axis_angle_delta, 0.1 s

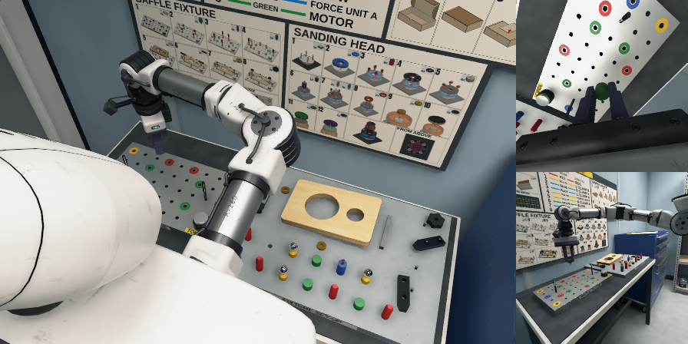R 694 323 154, -1 0 -100, 71 71 -1, 21. Base. Camera 97 -208 887, 62 27 -74, 39 -92 0

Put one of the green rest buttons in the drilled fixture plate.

position: 1.2 4.5 -1.6; rotation: 0.59 -0.79 0.15 0.4; gripper: 0.9
